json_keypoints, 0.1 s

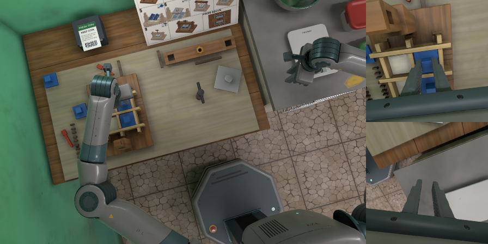R 593 -241 165, 0 0 -100, 84 -53 0, 24. L 704 409 102, 0 0 -100, -5 -100 0, 23. Base. Camera 452 236 1199, 9 -3 -100, -30 -95 0
{"right": {"points": [593.7, -241.9, 285.2, 574.7, -229.6, 165.3, 612.1, -253.3, 165.1]}, "left": {"points": [704.6, 408.7, 221.6, 703.4, 387.2, 101.6, 705.4, 430.1, 101.6]}, "base": [0.0, 0.0, 0.000]}

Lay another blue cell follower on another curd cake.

{"right": {"points": [594.2, -241.8, 284.9, 575.1, -229.4, 165.0, 612.6, -253.0, 164.7]}, "left": {"points": [705.1, 408.8, 220.5, 703.1, 379.7, 100.5, 705.9, 437.5, 100.4]}, "base": [0.0, 0.1, 0.000]}
